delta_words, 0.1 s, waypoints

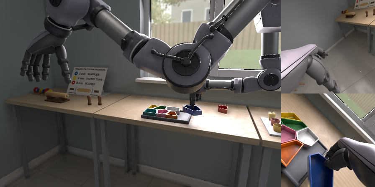R 318 339 1076, 0 100 -4, 17 4 98, 0, tips 15 41 124, 21 55 125, 5 54 124, -12 42 56, -28 39 51. L -256 77 530, 0 100 0, 88 0 -47, 96, tips 15 12 123, 26 -105 124, 5 -106 125, -16 -106 122, -40 -102 103. Base. Camera 429, 0 23 97, 100 1 0

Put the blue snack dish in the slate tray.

R left 5 down 1 away 3 cw 5t503528487i499486494m500488493r500500500l500500500 L right 0 B500500500
